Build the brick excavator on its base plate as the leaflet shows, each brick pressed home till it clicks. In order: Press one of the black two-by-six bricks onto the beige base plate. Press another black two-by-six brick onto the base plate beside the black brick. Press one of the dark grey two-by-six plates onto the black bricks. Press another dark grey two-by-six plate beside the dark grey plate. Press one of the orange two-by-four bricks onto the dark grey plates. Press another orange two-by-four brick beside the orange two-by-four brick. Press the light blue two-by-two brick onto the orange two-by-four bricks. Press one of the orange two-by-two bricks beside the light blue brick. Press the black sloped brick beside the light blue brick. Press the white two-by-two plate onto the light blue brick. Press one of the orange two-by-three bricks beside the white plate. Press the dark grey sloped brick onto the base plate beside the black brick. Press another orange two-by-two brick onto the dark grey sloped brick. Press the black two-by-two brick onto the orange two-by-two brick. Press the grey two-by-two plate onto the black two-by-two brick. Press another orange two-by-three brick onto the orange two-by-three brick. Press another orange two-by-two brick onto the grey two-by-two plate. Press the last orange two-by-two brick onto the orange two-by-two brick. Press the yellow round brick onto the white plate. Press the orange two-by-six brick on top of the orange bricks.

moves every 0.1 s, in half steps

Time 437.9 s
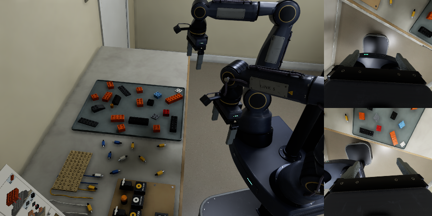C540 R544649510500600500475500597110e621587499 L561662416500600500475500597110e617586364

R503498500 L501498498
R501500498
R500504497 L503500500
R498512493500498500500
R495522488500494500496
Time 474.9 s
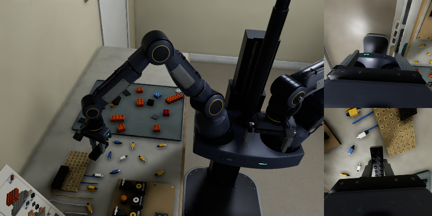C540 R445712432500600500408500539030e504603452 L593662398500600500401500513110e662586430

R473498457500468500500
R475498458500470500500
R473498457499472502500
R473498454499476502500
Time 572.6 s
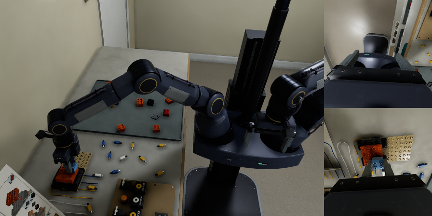C540 R425709409501600500511500599030e493620434 L593662398500600500401500513110e662586430

R500500500
hold
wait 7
R503496503
hold
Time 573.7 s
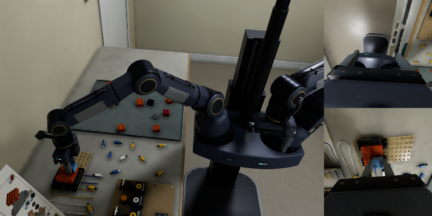C540 R425709409501600500511500599030e493620434 L593662398500600500401500513110e662586430

hold
R503498503
hold
hold
R502498501
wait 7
R502502501
R502508501
R502514501
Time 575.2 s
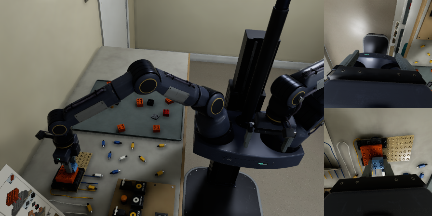C540 R425709409500600500511500599030e493620434 L593662398500600500401500513110e662586430

R502516501
R502518501
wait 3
R502520501
hold
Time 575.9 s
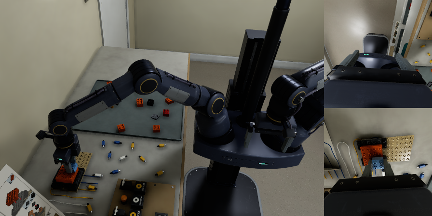C540 R425709409500600500511500599030e493620434 L593662398500600500401500513110e662586430

R502518501
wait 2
R502516501
R502510501
R502506501
R500504503
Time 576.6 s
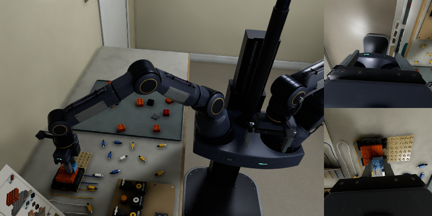C540 R425709409500600500511500599030e493620434 L593662398500600500401500513110e662586430

R500502503
hold
R503498503
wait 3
R502502501
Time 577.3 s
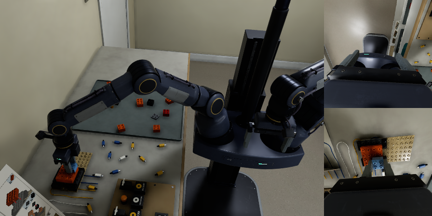C540 R425710409501600500511500599030e493620434 L593662398500600500401500513110e662586430

R502508501
R502512501
R502516501
R502516501
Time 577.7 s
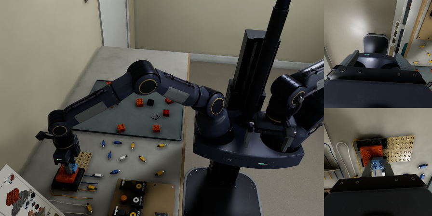C540 R425710409500600500511500599030e493621434 L593662398500600500401500513110e662586430

R502516501
R502518501
hold
R502520501
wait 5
R502516501
R502510501
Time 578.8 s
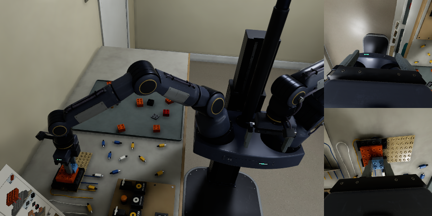C540 R425710409500600500511500599030e492621434 L593662398500600500401500513110e662586430

R502504501
R502502501
R502500501
R502498501
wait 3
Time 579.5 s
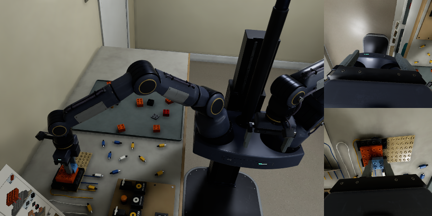C540 R424710409500600500511500599030e493621434 L593662398500600500401500513110e662586430

hold
R503498503500500500515
R503498503500500500511
hold
hold
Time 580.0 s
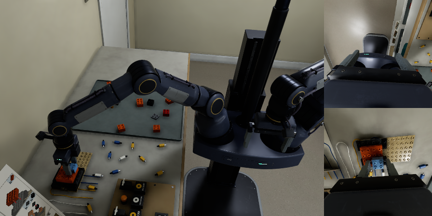C540 R425710410501600500511500599044e493621434 L593662398500600500401500513110e662586430

hold
hold
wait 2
R502492501
R500486500
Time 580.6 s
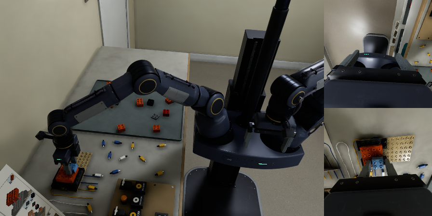C540 R425710409501600500511500599041e493621434 L593662398500600500401500513110e662586430

R500476500
R503466503
R508458509
R513458521
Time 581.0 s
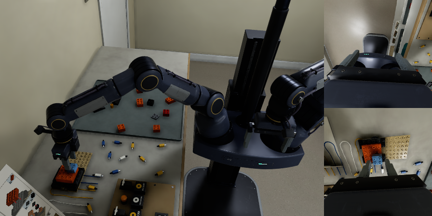C540 R425704410500600500511500599041e494618435 L593662398500600500401500513110e662586430

R524476540
R532496555500502500500
R536506561500508500500
R536506563500514500500
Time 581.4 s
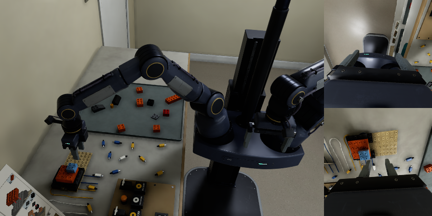C540 R431702421500600500515500599041e499610441 L593662398500600500401500513110e662586430

R536506561500522500500
R537508562500530500500
R536508561500532500500
R534508562500534500500
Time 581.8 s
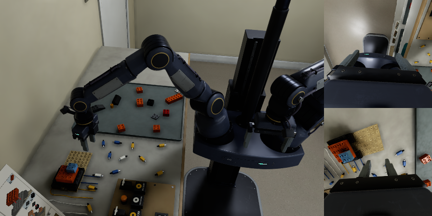C540 R438704434500600500535500594041e504604446 L593662398500600500401500513110e662586430

R536506563500534500500
R536506563500534500500
R536506561500534500500
R536508561501534498500
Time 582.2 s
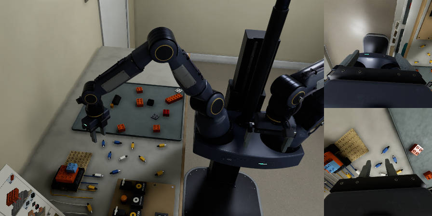C540 R446706447500600500557500582041e508600451 L593662398500600500401500513110e662586430

R536508561501534498500
R536510561500534500503
R536508561500532500500
R536508563500534500500
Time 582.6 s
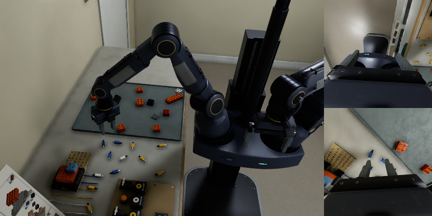C540 R453708460501600500576499565041e510597455 L593662398500600500401500513110e662586430

R534512562500534500500
R534516562500534500496
R532518558500534500500
R527516549500530500500
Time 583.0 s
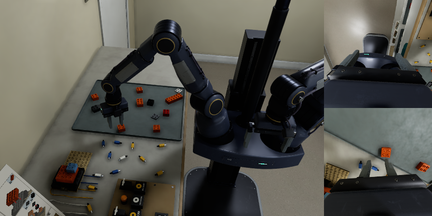C540 R460712472501600500590500544040e511596457 L593662398500600500401500513110e662586430

R524514540502524501500
R520510532500518500500
R513506521500510500500
R510502513
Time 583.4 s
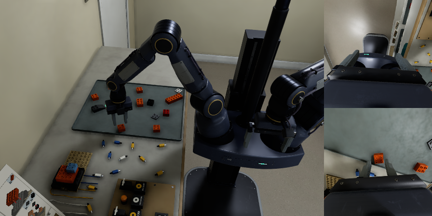C540 R463714478500600500594500534040e511596458 L593662398500600500401500513110e662586430

R506500508
R503498503
hold
hold
